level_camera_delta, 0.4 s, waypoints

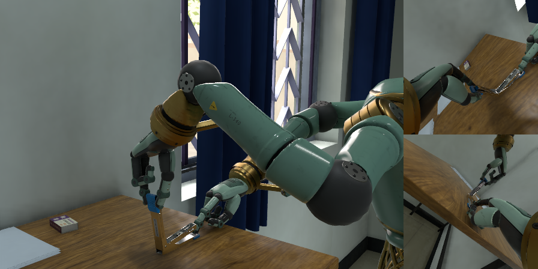R 18 303 728, -33 90 -29, -67 -44 -60, 0, tips 28 65 79, 24 92 102, 4 33 54. L -74 199 608, -3 100 -3, 78 0 -63, 7, tips 13 -23 104, 13 -50 106, 6 -37 53. Camera 291, 0 16 99, 100 0 0

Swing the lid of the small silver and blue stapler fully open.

R500501500500500500500t500501500i500496502m500500500 L473525467495500503493t500491498i501511496m500500500
